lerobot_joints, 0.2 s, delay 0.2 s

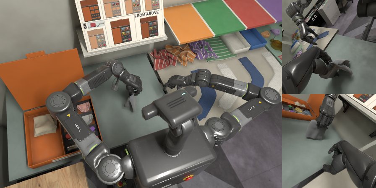R joints 84 82 -82 134 -94 46 -166, 368 -211 937, -1 17 -98, 76 64 11, 28, tips 15 17 124, 15 76 126, 6 43 74, -10 40 66, -22 40 59. L joints 99 26 -95 92 125 -64 -58, 420 -7 942, 0 0 -100, 43 90 0, 0, tips 16 -41 123, 21 -56 125, 4 -56 125, -13 -51 122, -28 -52 109. Torso joints 252. Base. Camera -114 215 1901, 46 -23 -86, -34 -94 7
{"right_j1.pos": 84.1, "right_j2.pos": 82.5, "right_j3.pos": -82.0, "right_j4.pos": 133.9, "right_j5.pos": -94.4, "right_j6.pos": 45.6, "right_j7.pos": -165.7, "right_grip.pos": 29, "right_thumb_x.pos": 14.6, "right_thumb_y.pos": 17.1, "right_thumb_z.pos": 124.0, "right_index_x.pos": 15.5, "right_index_y.pos": 76.3, "right_index_z.pos": 125.6, "right_middle_x.pos": 5.9, "right_middle_y.pos": 43.4, "right_middle_z.pos": 74.4, "right_ring_x.pos": -9.9, "right_ring_y.pos": 40.1, "right_ring_z.pos": 65.7, "right_little_x.pos": -21.7, "right_little_y.pos": 39.6, "right_little_z.pos": 59.0, "left_j1.pos": 99.4, "left_j2.pos": 26.0, "left_j3.pos": -95.3, "left_j4.pos": 92.1, "left_j5.pos": 124.8, "left_j6.pos": -64.2, "left_j7.pos": -57.8, "left_grip.pos": 0, "left_thumb_x.pos": 16.0, "left_thumb_y.pos": -40.5, "left_thumb_z.pos": 123.0, "left_index_x.pos": 21.4, "left_index_y.pos": -56.0, "left_index_z.pos": 125.0, "left_middle_x.pos": 4.5, "left_middle_y.pos": -56.0, "left_middle_z.pos": 124.9, "left_ring_x.pos": -12.9, "left_ring_y.pos": -50.7, "left_ring_z.pos": 121.6, "left_little_x.pos": -27.7, "left_little_y.pos": -52.3, "left_little_z.pos": 109.1, "t1.pos": 251.8, "forward.pos": 0.0, "left.pos": 0.0, "turn_left.pos": 0.0}

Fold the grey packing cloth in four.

{"right_j1.pos": 84.6, "right_j2.pos": 82.6, "right_j3.pos": -81.6, "right_j4.pos": 134.0, "right_j5.pos": -93.9, "right_j6.pos": 46.1, "right_j7.pos": -165.7, "right_grip.pos": 29, "right_thumb_x.pos": 14.6, "right_thumb_y.pos": 17.1, "right_thumb_z.pos": 124.0, "right_index_x.pos": 15.1, "right_index_y.pos": 76.1, "right_index_z.pos": 125.5, "right_middle_x.pos": 5.7, "right_middle_y.pos": 43.8, "right_middle_z.pos": 74.0, "right_ring_x.pos": -9.9, "right_ring_y.pos": 40.0, "right_ring_z.pos": 65.7, "right_little_x.pos": -21.2, "right_little_y.pos": 39.8, "right_little_z.pos": 58.6, "left_j1.pos": 99.2, "left_j2.pos": 26.6, "left_j3.pos": -97.0, "left_j4.pos": 92.2, "left_j5.pos": 125.0, "left_j6.pos": -63.0, "left_j7.pos": -59.4, "left_grip.pos": 0, "left_thumb_x.pos": 16.9, "left_thumb_y.pos": -55.4, "left_thumb_z.pos": 117.0, "left_index_x.pos": 20.6, "left_index_y.pos": -46.6, "left_index_z.pos": 121.6, "left_middle_x.pos": 4.6, "left_middle_y.pos": -51.3, "left_middle_z.pos": 122.7, "left_ring_x.pos": -12.8, "left_ring_y.pos": -51.4, "left_ring_z.pos": 121.6, "left_little_x.pos": -27.6, "left_little_y.pos": -52.2, "left_little_z.pos": 109.1, "t1.pos": 248.9, "forward.pos": 0.1, "left.pos": 0.0, "turn_left.pos": 0.0}
